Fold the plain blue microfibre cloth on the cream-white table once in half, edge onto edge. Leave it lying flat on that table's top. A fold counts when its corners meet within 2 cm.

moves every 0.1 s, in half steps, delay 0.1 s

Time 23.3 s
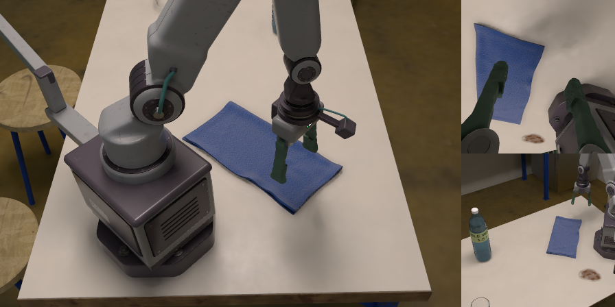C549 R520680397500600500434500425080

hold
hold
hold
hold
hold
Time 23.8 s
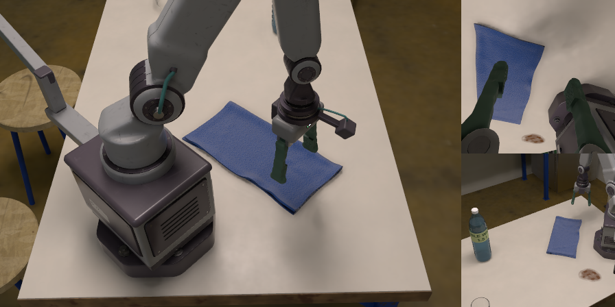C549 R520680397500600500434500425080

done
